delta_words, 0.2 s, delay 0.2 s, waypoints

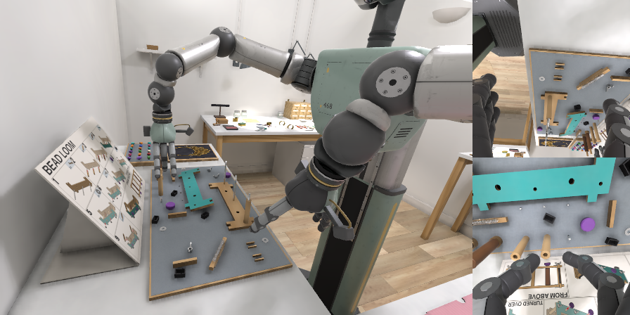R -215 321 698, 1 100 0, 33 0 -95, 27, tips 0 -23 144, 23 102 129, 0 22 147, -23 102 129. L 136 287 389, -13 91 39, -95 0 -32, 126, tips 0 76 145, 23 -74 147, 0 -74 147, -23 -74 147. Camera 456, 3 37 93, 100 -9 0

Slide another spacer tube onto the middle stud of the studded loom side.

R left 17 down 19 away 6 tipaway 0 open 1t500499500i500500500m500500500r500500500 L right 0
